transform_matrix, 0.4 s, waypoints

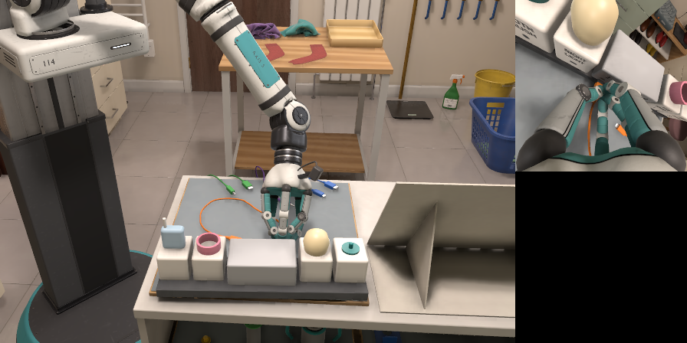R 751 145 918, 48 -52 -71, -84 -49 -22, 4, tips 0 -3 145, 10 1 147, 1 8 146, -9 18 144, -15 -10 143. Base. Camera 1299 -414 1560, -64 56 -53, 67 75 0
matrix: 0.233 -0.845 0.482 0.751 -0.704 -0.488 -0.516 0.145 0.671 -0.219 -0.709 0.918; gripper: 0.004; thumb: 0.000 -0.003 0.145; index: 0.010 0.001 0.147; middle: 0.001 0.008 0.146; ring: -0.009 0.018 0.144; little: -0.015 -0.010 0.143
base: 0.000 0.000 0.000

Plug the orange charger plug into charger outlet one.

matrix: 0.232 -0.845 0.482 0.752 -0.704 -0.488 -0.516 0.143 0.671 -0.219 -0.708 0.919; gripper: 0.000; thumb: 0.000 0.005 0.140; index: -0.007 0.003 0.136; middle: -0.005 -0.007 0.136; ring: -0.006 0.008 0.139; little: -0.010 -0.003 0.140
